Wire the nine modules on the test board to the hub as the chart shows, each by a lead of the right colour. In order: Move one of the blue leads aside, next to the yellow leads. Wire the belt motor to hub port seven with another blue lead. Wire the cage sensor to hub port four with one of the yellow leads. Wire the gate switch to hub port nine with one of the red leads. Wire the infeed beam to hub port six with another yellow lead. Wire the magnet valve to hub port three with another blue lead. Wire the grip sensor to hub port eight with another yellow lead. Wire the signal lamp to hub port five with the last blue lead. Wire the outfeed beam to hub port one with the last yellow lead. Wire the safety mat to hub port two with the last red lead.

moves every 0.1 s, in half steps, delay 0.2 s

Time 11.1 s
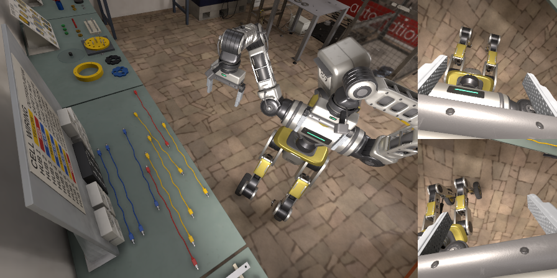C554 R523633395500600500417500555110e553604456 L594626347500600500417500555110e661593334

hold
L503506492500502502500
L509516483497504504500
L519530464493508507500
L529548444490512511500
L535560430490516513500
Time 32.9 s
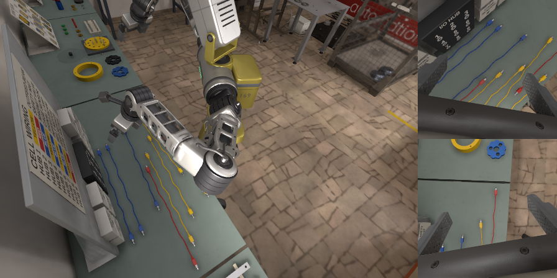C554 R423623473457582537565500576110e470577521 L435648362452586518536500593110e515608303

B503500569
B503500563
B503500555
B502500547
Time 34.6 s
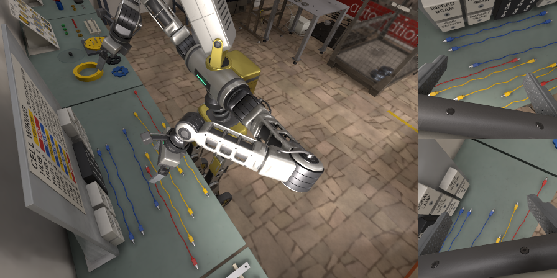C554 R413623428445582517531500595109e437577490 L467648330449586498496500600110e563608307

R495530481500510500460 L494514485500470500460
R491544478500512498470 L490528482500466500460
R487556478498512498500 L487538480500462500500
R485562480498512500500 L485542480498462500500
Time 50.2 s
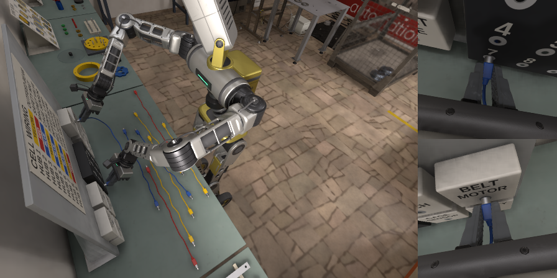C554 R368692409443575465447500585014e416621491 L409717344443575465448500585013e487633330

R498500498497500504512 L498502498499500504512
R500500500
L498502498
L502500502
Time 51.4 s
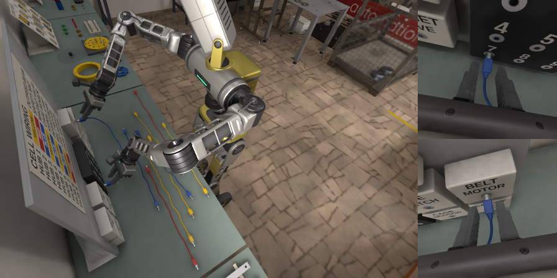C554 R371686411442573464447500585026e417619496 L412712345442573465448500585025e489630328

R552414502499526496500e509456495 L560430477502474498500
R559420499499534496500 L571432468504466499500
R564432493501536496500 L581438461504464499500
R566456490501538494500 L583452456504462499500
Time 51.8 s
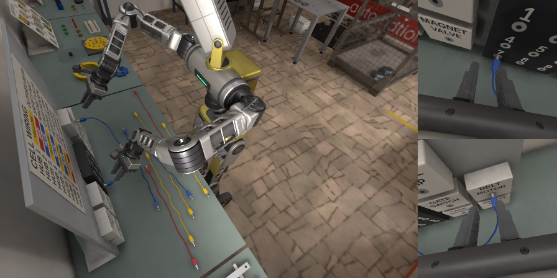C554 R379668412440574469456501590026e420611499 L421699343446574460440499580025e495620323

R565482487499538494500 L582468453506460499500
R557514482499538496500 L578490451507460497500
R554540478499538496500 L574508448505462497500
R552560475499538494500 L570522448505462497500
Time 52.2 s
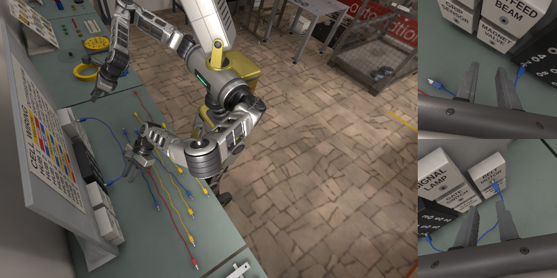C554 R393658410436576486482503598026e419602488 L438688334459576450420496560025e505613316

R550570475499538494500e490514402 L568528449504460499500e531510480
R550574475499538496500 L568530449504460499500
R550574473499538496500 L568532451504462499500
R553572471499538494500 L568534453504462499500
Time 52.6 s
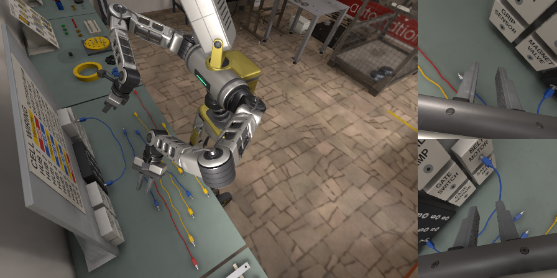C554 R404669405438578504510503599026e417603468 L454691323475578443406496535025e514614311

R553570471499538494500 L566534453504462499500e541530480
R553570471499536496500 L565534455505462497500e548538479
R555570472499536496500 L565534455504462499500
R557568470497538495500 L565534457504462499500
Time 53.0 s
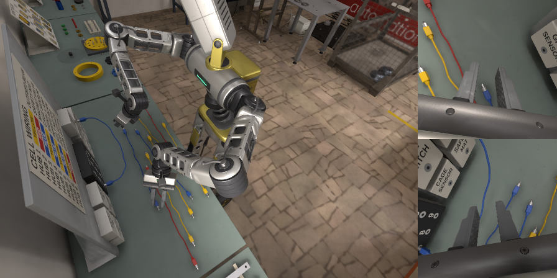C554 R415685399444581521539503592026e417612448 L468698313493581441400496506025e522619306

R555566468497538495500 L565534459506462499500
R555566468499536494500 L565538459506462499500e550532489
R555564468499536494500 L563538459504464499500e546534491
R555560468497534495500 L558538464504466499500
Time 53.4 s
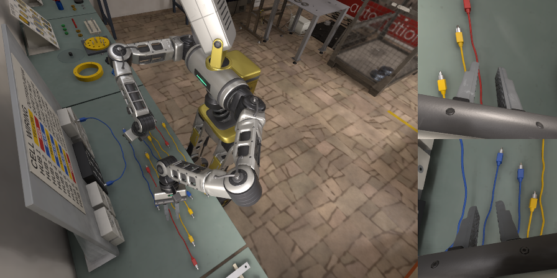C554 R427700393455582534563503577026e422625433 L483706303510583445403497477025e532625303

R549556471497530495500 L551536471504468499500
R535542479498522498500 L538528477502476498500
R522526487500514498500 L524518485502486500500
R511512494 L511508494
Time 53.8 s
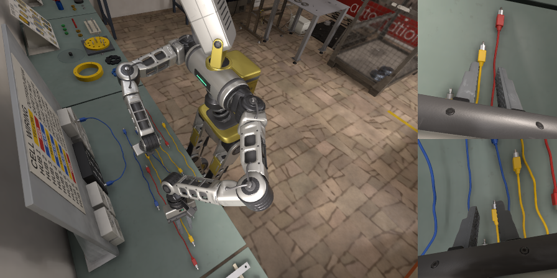C554 R439713386468584543581500559026e430638423 L495714295525585453412499453025e541631302

R502504498498502500500 L502502498500498500500
hold
hold
R490520513500500500497 L506522485500502500497
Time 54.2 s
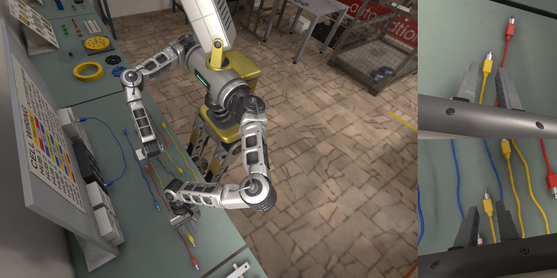C554 R442717384472585545585500553026e433641421 L499717293528585455415500447025e543632302

R483540522500502500500 L512542473
R487546518 L511546479
R495538505 L503538492
R500528500 L500528500
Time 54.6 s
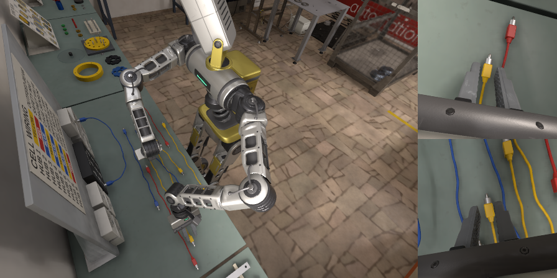C554 R440721387472585545585500552023e431643422 L500721290528585455415500447022e543634302

R500518500 L500516502
L500508500
R500502500 L500502500
hold
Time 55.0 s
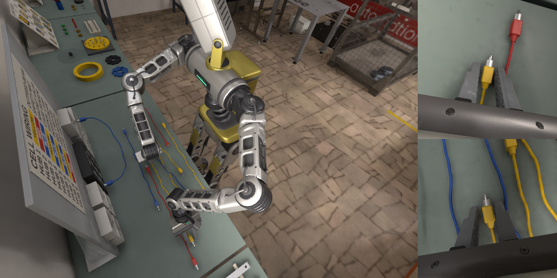C554 R440727388472585545585500552023e433647422 L500728290528585455415500447022e541636302

R500500500500500500478 L500500500500500500478
L500500500
hold
hold
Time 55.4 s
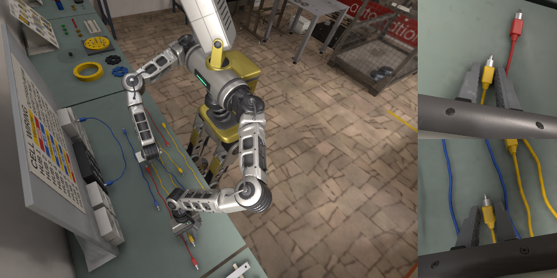C554 R440728388472585545585500552014e433647422 L500728290528585455415500447022e541637302

hold
hold
R500484498 L498484502
R501466496 L495466505
R499438496 L488438510
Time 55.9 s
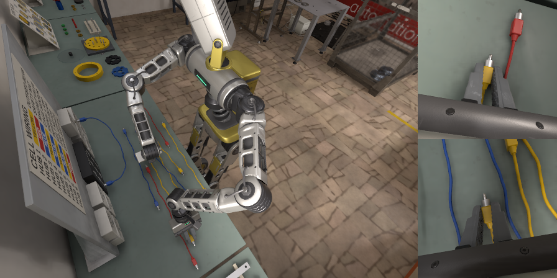C554 R440728388472585545585500552013e433647422 L500728290528585455415500447013e541637302

R495416495500496500500 L479416517500504500500
R484406496502486498500 L468404524500514500500
R478404499506478499500 L460402526500522498500e498460502
R472408500506472499500e493418507 L453406529500528498500e486458502
